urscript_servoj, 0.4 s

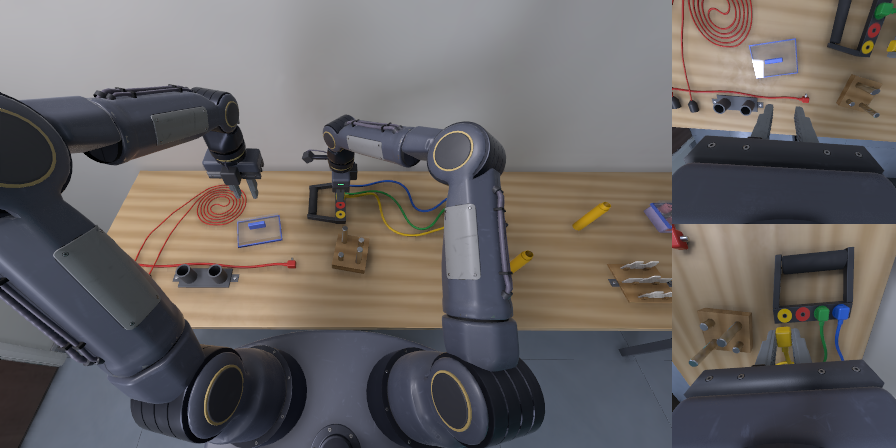R joints -10 67 21 63 -42 67 -49, 581 -4 129, -1 0 -100, 100 2 -1, 21. L joints -7 25 -3 96 -22 63 15, 473 224 263, 0 1 -100, 0 -100 -1, 30. Torso joints 584. Base. Camera 44 2 785, 55 1 -84, 1 -100 0
servoj([-0.1705, 1.1699, 0.3712, 1.0921, -0.7377, 1.1699, -0.8543]) # right
rq_move(207) # right
servoj([-0.1239, 0.4304, -0.0570, 1.6671, -0.3757, 1.0977, 0.2548]) # left
rq_move(185) # left
set_torso([0.584])
set_base([0.000, 0.000, 0.0000])

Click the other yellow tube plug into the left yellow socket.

servoj([-0.1597, 1.2147, 0.3517, 1.0984, -0.7516, 1.1115, -0.8420]) # right
rq_move(255) # right
servoj([-0.1239, 0.4309, -0.0563, 1.6672, -0.3760, 1.0979, 0.2522]) # left
